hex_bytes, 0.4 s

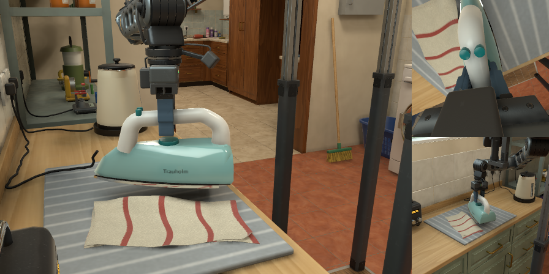R -77 206 716, 0 100 0, -3 0 100, 34. Camera 370, 0 30 95, 100 0 0

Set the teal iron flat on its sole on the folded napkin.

65344F80E7F87FE925FFF
